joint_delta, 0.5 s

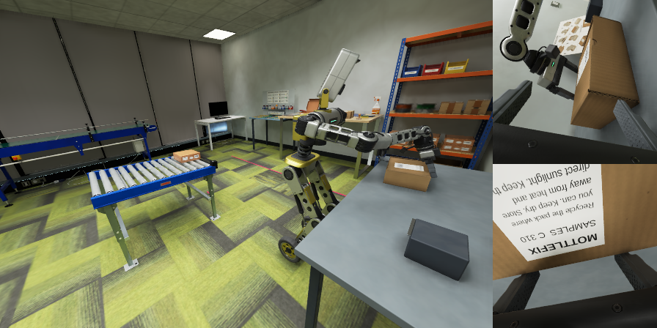R joints 75 -11 -73 51 47 -80 53, 583 100 874, 42 6 -91, -11 99 1, 100. L joints -32 46 15 117 139 -42 -4, 375 244 900, 62 -78 0, 0 0 -100, 110. Torso joints 356. Base. Camera 558 -1114 1282, -70 62 -36, 68 73 -6

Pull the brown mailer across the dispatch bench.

R500500500501500500500500 B488500500
